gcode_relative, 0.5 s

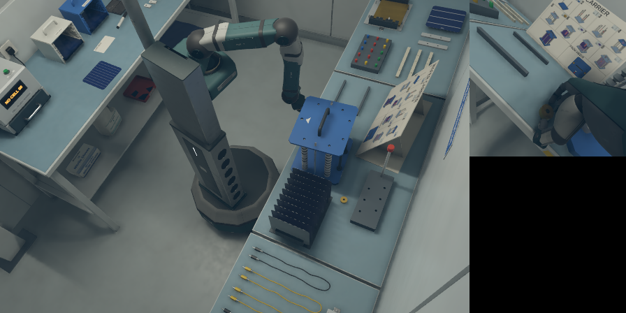R 310 -385 4, 11 4 -99, 36 -93 0, 24, tips 16 20 106, 17 74 108, 6 44 75. Base. Camera -630 -1005 1564, 30 44 -85, 65 -75 -16

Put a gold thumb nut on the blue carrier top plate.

G91 G1 X0.5 Y0.2 Z-6.5 A0.0 B0.0 C0.0 S19.9
M100 (thumb) 0.0 3.7 0.0
M100 (index) 0.2 -4.2 -0.2
